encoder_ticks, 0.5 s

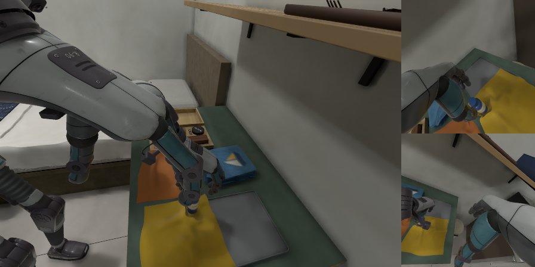R joints 87 53 -57 122 -126 92 -122, 666 -196 394, 0 0 -100, 100 0 0, 119, tips 21 -14 152, 30 130 154, 6 130 155. L joints 64 22 -56 98 18 -87 58, 754 3 135, -1 1 -100, -100 -8 0, 66, tips 22 -15 153, 34 -101 154, 9 -101 155. Torso joints 514. Base. Camera 748 -351 590, 0 81 -59, 99 6 8
3032,2656,1400,3440,615,3090,663,119,21,-14,152,30,130,154,6,130,155,2773,2296,1411,3161,2250,1053,2707,66,22,-15,153,34,-101,154,9,-101,155,514,0,0,2048

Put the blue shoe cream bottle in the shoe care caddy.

3032,2655,1400,3439,615,3090,663,119,21,-13,152,30,130,154,6,130,155,2743,2300,1395,3134,2227,1102,2718,55,21,-19,153,34,-97,155,9,-96,155,514,0,0,2048
